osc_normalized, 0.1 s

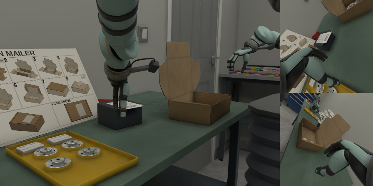R 437 -398 167, 9 19 -98, 45 87 21, 44, tips 13 11 105, 18 68 105, 4 67 105. L 404 323 106, 0 0 -100, -84 54 0, 67, tips 12 0 104, 18 -79 105, 3 -79 105. Base. Camera -114 760 276, 70 -69 -18, -70 -72 0

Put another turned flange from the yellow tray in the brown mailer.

[0.000, 0.000, 0.000, 0.000, 0.000, 0.000, -0.09, 0.000, 0.000, 0.000, 0.000, 0.000, 0.000, 0.000, 0.000, 0.000, 0.036, 0.145, -0.060, 0.000, 0.000, 0.000, -0.65, 0.000, 0.000, 0.000, 0.000, 0.000, 0.000, 0.000, 0.000, 0.000, 0.000, 0.000, 0.000]
